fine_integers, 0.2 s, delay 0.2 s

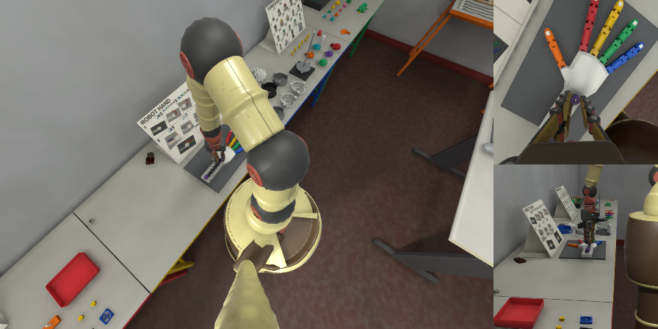R 400 -99 71, -1 0 -100, -76 -65 1, 18. Camera 14 144 971, 26 -31 -91, -77 -64 0
40006,-9949,7147,28506,-13189,-198,1836

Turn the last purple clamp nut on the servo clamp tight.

39951,-9909,7112,28047,-14135,-259,45
